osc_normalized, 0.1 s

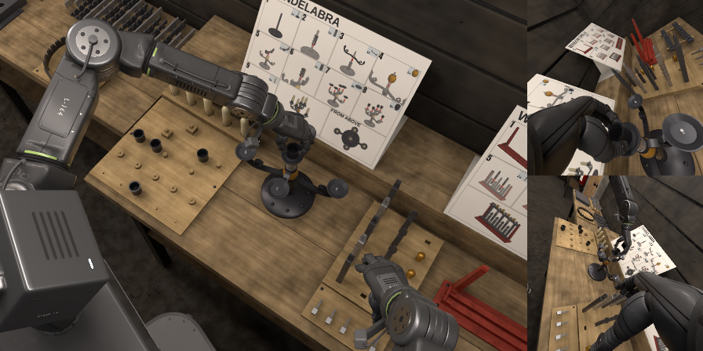R 471 -225 324, 0 0 -100, 44 90 0, 81, tips 13 -10 103, 18 89 104, 3 89 105, -11 90 102, -24 88 86. L 585 125 223, 0 0 -100, -80 60 0, 22, tips 13 -23 104, 19 -58 105, 4 -57 105, -8 -34 51, -18 -33 46. Base. Camera 188 -290 1190, 28 37 -89, 80 -59 1

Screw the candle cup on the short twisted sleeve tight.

[0.000, 0.000, 0.000, 0.000, 0.000, 0.000, -1.00, 0.000, 0.000, 0.000, 0.000, 0.000, 0.000, 0.000, 0.000, 0.000, 0.000, 0.000, 0.000, 0.000, 0.000, 0.000, 0.000, 0.000, 0.000, 0.001, 0.000, -0.020, 0.83, 0.000, 0.000, 0.000, 0.000, 0.000, 0.000, 0.000, 0.000, 0.000, 0.000, 0.000, -0.007, 0.000, 0.000, 0.000, 0.000, 0.000, 0.000]
